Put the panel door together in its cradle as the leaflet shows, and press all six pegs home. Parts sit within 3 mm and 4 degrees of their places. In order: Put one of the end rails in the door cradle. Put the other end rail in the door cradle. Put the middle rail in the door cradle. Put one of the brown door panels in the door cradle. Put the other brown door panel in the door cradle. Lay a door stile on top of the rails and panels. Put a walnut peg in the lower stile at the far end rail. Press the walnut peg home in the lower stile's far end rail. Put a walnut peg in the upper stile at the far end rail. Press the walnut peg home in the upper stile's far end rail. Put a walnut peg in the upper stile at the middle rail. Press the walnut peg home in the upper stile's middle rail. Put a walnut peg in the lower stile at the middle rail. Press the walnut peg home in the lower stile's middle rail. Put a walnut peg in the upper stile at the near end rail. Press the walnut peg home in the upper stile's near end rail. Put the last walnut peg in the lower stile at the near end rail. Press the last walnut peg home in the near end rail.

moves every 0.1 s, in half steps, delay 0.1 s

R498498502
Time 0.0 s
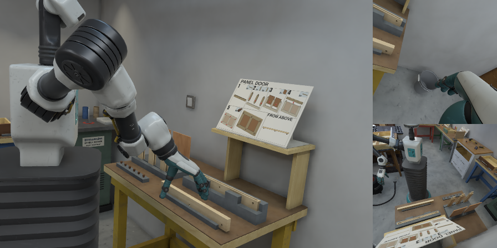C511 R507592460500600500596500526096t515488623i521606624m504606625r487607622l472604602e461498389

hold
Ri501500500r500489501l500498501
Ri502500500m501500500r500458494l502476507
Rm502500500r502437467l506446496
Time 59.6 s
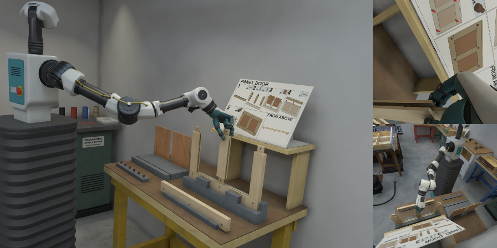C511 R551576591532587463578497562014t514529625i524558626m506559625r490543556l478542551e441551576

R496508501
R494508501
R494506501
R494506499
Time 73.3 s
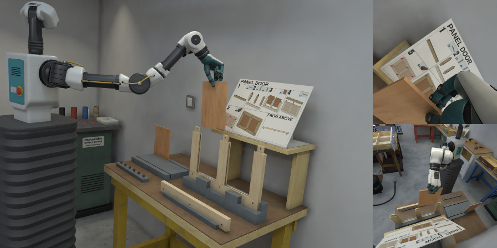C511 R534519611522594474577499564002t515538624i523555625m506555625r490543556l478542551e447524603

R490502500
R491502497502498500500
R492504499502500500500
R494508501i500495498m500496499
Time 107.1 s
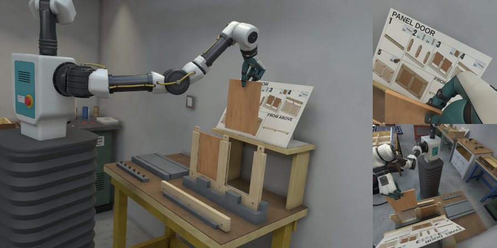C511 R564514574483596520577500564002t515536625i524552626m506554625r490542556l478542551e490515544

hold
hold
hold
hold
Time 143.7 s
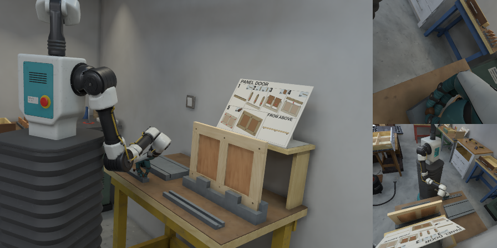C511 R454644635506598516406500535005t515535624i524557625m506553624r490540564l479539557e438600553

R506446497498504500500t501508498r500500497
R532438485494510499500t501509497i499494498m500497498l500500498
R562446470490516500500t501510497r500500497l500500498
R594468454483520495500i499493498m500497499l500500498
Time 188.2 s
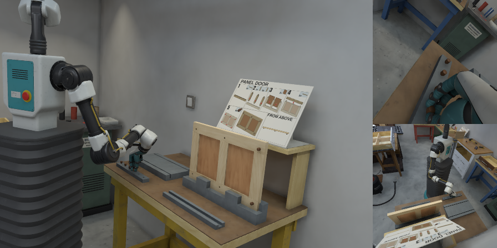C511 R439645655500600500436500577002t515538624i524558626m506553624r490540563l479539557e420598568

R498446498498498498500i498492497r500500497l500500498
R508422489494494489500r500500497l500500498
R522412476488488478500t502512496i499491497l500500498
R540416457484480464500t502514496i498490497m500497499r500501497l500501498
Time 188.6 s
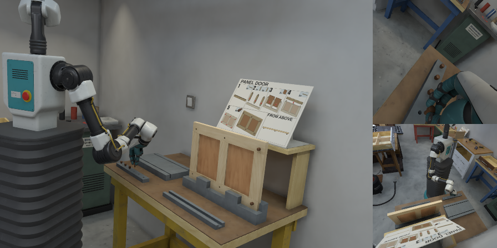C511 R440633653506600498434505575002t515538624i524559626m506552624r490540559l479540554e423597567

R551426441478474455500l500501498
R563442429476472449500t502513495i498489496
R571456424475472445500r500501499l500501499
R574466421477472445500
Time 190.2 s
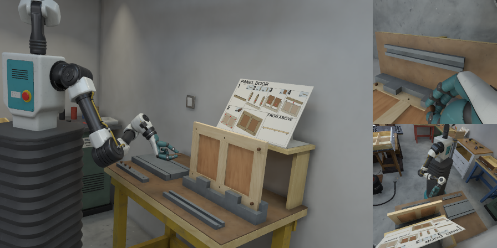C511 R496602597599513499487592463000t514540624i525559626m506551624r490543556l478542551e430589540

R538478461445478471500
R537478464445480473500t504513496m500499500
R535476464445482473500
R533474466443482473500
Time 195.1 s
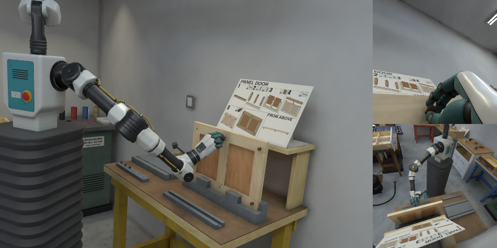C511 R545578586578493563527414457001t515540624i524560626m506552624r490543556l478542551e454557527

R505496507
R508498509
R508498511
R508498509
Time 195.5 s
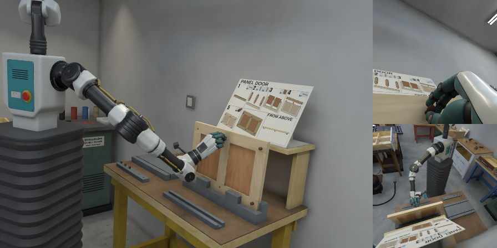C511 R547578587578493563527414457001t515540624i524560626m506552624r490543556l478542551e454559528

R508496509
R510496509
R510496511
hold
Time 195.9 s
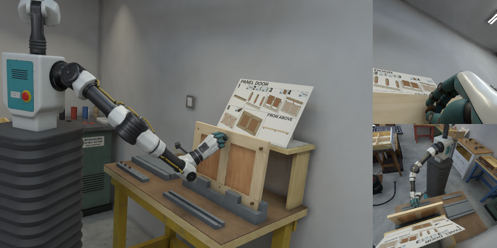C511 R548578588578493563527414457000t515540624i524560626m506552624r490543556l478542551e454560530

R503496508
R501496506
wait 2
Rt502505499i499494498m500501501
R499496504t500499500i500499500m500499500
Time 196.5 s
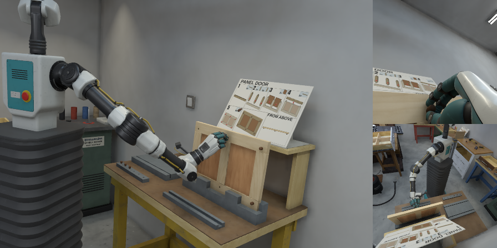C511 R549578588578493563527414457000t515540624i524560626m506552624r490543556l478542551e454561531

R498496502t500498500i500502500m500502500
R496494503t500496500i499504500m500505500
R496494501t500489500i500509499m500514501r500499502l500499501
R494494499t500485500i499510498m500518501r501497503l501498505
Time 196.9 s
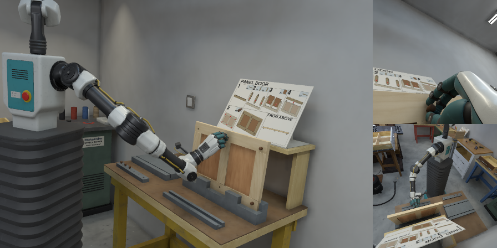C511 R548578588578493563527414457004t515539624i524563627m506553624r490543556l478542551e454561531

R489496496t500485500i500504499r500499505l500499503
R485496492t500488500i500499500m501505500r500499503l501498505
R480496487t500498500m501499500r500501505l500500503
R477496483t500503500i500498500r500499505
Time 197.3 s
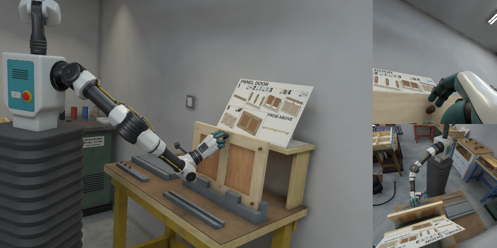C511 R547578587578493563527414457032t515523624i524569625m506570625r490541560l478540555e454559529

R477490482r500499505l500500502
R479484483r500500502
R490480485r500500501
R500474490l501500501
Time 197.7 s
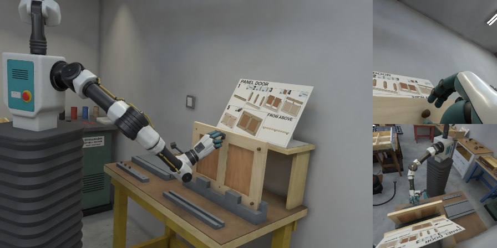C511 R543577583578493563528414457027t515525624i524567625m507568625r490540566l478540558e455554524

R503472493
R501476494
R500484498l500499501
R498490500
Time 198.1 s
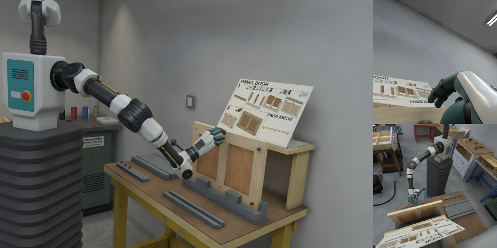C511 R543573580578493563528414457027t515526624i524567625m507568625r490540566l479540559e458546524

hold
hold
hold
R499496504
R503496506
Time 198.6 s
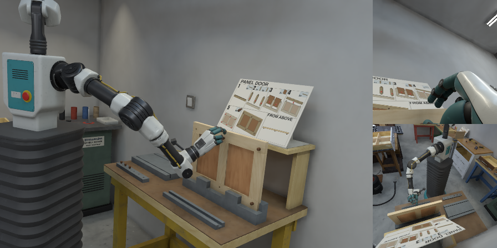C511 R544572580578493563527414457027t515526624i524567625m507568625r490540566l478539560e458545524

R505496507
R506498509
R504498510
R503496508
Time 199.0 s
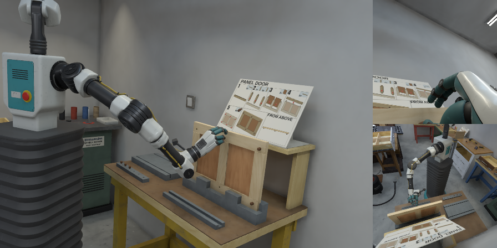C511 R545573581578493563527414457027t515526624i524567625m507568625r490540566l478539560e458548525

R503494508
R506494509
R506494509
R506496509
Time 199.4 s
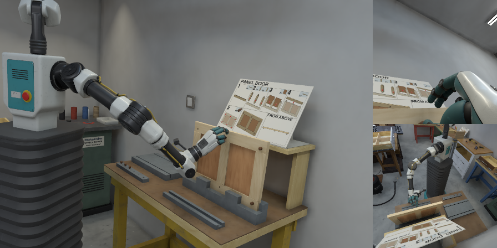C511 R547572583578493563527414457027t515526624i524567625m507568625r490540566l478539560e457549525

R506494511t500500501
R508494511t500500501
R508494513
R510496515
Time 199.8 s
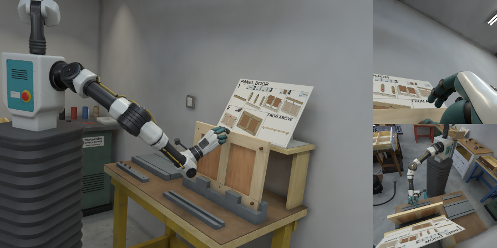C511 R548572583578493563527414457025t515527624i524567625m507568625r490540566l478539560e457551526

R512496514
R515494516
Rt499498501
hold
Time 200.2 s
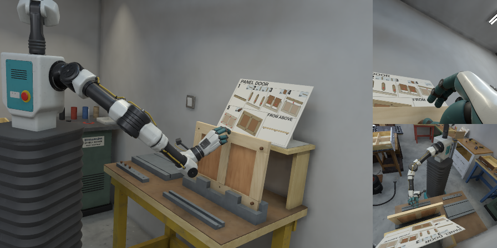C511 R549573585578494563528414457025t516528624i524567625m507568625r490540566l478539560e457553527

R499496506500500500500t498497501
R501494506
Rt498496501
Rt498495501
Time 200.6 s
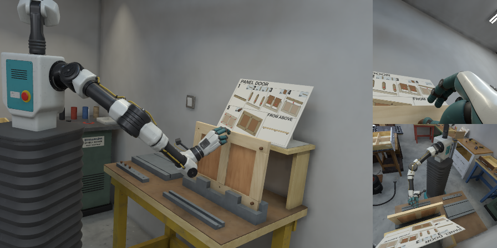C511 R549573584577494563529414457024t516529624i524567625m507568625r490540566l478539560e457553527

Rt498495501
Rt497494501
R499492506t498491500i500503500m500503500
R485492494500502498500t498490500
R466494479502502498500t498490500
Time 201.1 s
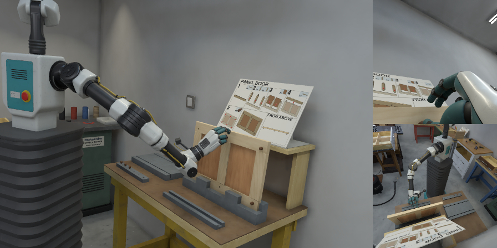C511 R548572584577494563528414457028t515526624i524569625m507569625r490540566l478539560e457552527

R444496465504502499500t500497500
R427500461513502504500t501503500
R412510470531506515500t501505500
R408518485549512524500
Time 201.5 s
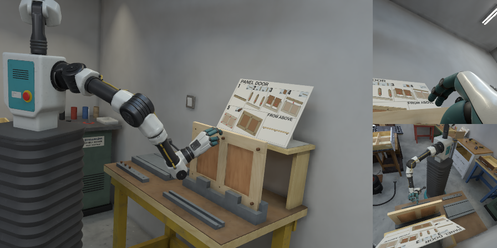C511 R537574577579492561530418452035t514521624i524570625m507571625r490540566l478539560e459542523

R419522501556512531500t501502500
R434522515556512533500
R443524525556510533500
R450526528556510533500
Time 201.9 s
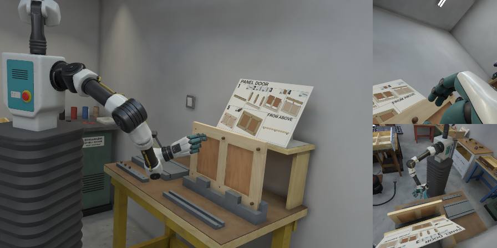C511 R521579577586489550539451422032t515523624i524570625m507571625r490540566l478539560e454546518

R453524534554510534500
R452524538554508534500
R450524543554508534500
R451524545554510534500
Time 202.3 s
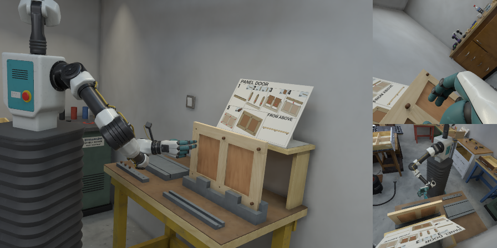C511 R512585583591493540540496408032t515523624i524570625m507571625r490540566l478539560e444563518

R453524546554512534500
R453526548554512534500
R451526550554510534500
R450526553554512536500
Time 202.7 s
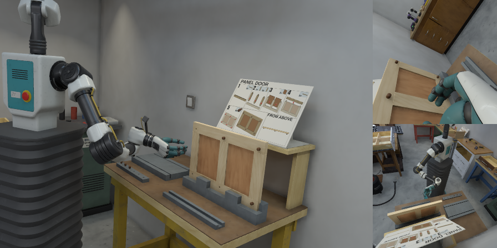C511 R502591592595502531527541413032t515523624i524570625m507571625r490540566l478539560e432580525

R450524555552512536500
R450526557552514536500
R447526559551514536500
R443528562551516538500
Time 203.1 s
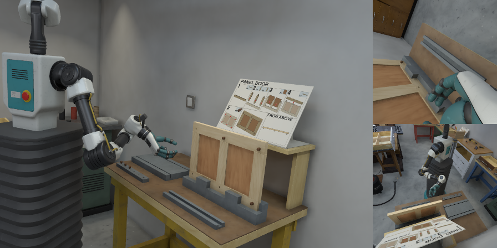C511 R491597603596516525504575434032t515523624i524570625m507571625r490540566l478539560e423592538

R444528564549516541500
R444528566548516543500
R444526566546516543500
R440528567544518546500
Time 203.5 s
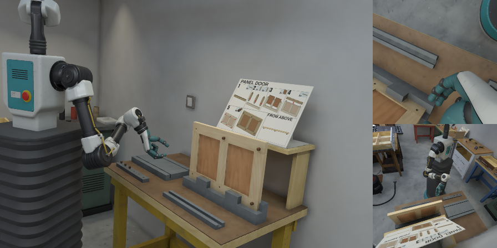C511 R479604616591535522473590465032t515523624i524570625m507571625r490540566l478539560e417598551

R436530569540520546500
R433530572536522549500
R433526576533522553500
R434524578527522556500
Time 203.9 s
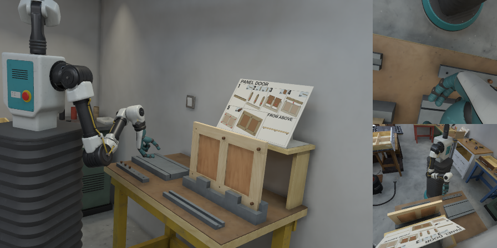C511 R466612631578558523441581497032t515523624i524570625m507571625r490540566l478539560e414600561

R430524580522524559500
R428526583516524560500
R428528583510522561500
R428532581506522562500
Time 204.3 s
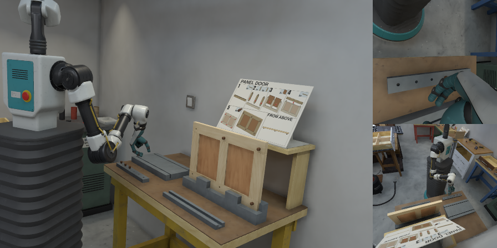C511 R450618647552583521415549519032t515523624i524570625m507571625r490540566l478539560e416599571

R431538576502520562500
R438546569501518557500
R452558552500516547500
R467564534499512533500
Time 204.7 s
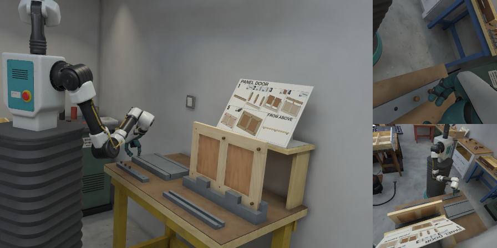C511 R435627663517597517406511532032t515523624i524570625m507571625r490540566l478539560e417597582

R484562517501506516500
R497552505
R500528498
R499508496
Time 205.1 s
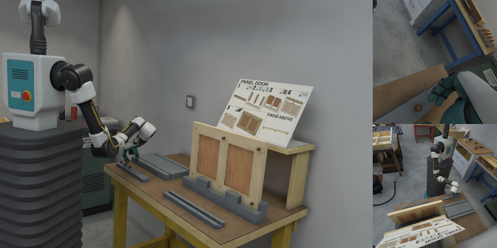C511 R432639666507598517406501535032t515523624i524570625m507571625r490540566l478539560e416597584

hold
hold
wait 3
R499498496
hold
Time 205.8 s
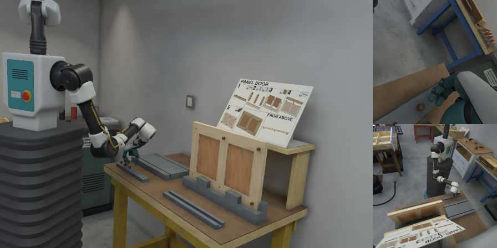C511 R432640666507598517406501535032t515523624i524570625m507571625r490540566l478539560e415597584

hold
hold
R489508494498500502500
R480520489
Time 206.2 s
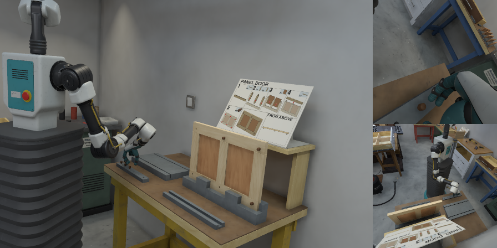C511 R432640665507598517406501535032t515523624i524570625m507571625r490540566l478539560e416597583

R482526489
R489520494
R493510497
hold
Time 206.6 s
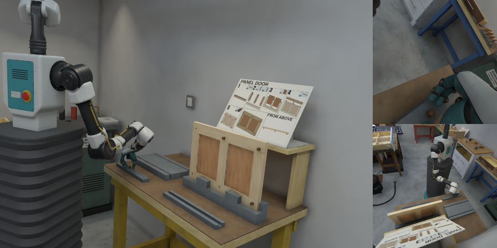C511 R430645664506598516406500535032t515523624i524570625m507571625r490540566l478539560e413598582

hold
R498500500
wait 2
R500498502
hold
R500498502500500500500
hold
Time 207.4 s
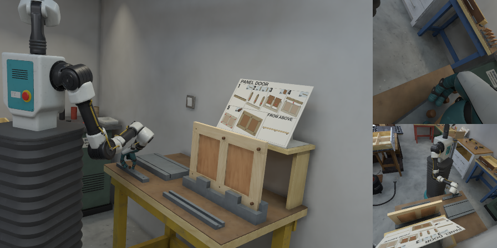C511 R429645664506599516406500535032t515523624i524570625m507571625r490540566l478539560e413598582

Ri499501501
hold
Rt500505500i499495500m500496501
Ri500493500
Rt500505500i500493499m500495500
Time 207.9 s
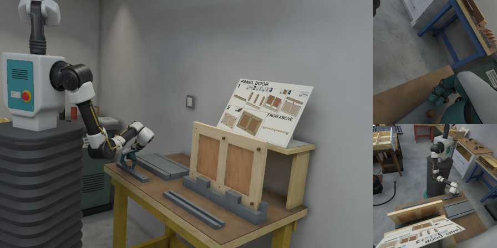C511 R430645664506599516406500535029t515526624i524570626m507569625r490540566l478539560e413598582

Rt500505500i500492499m500494500
Rt500504500i500492499m500494500
Rt500504500m500495500
Rt500504500i500493500m500494500
